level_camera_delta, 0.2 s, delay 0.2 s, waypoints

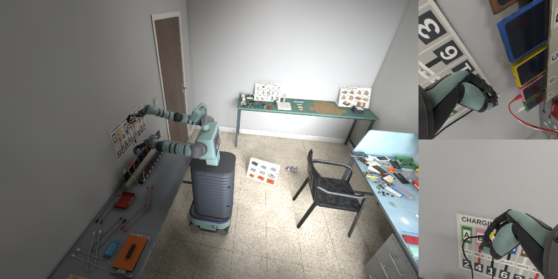R -680 839 1511, -40 70 -59, -91 -24 34, 0, tips 15 32 91, 16 43 92, 6 37 54. L -679 1139 1497, -24 32 -92, 97 0 -25, 5, tips 12 -29 104, 19 -47 106, 3 -48 105. Base. Camera 2147, -1 55 83, 100 1 0

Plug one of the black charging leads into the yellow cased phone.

R500500500500500500501t500505497i500496498m500500501 L500500500500500500523t500511499i499486499m500488500 B500500500
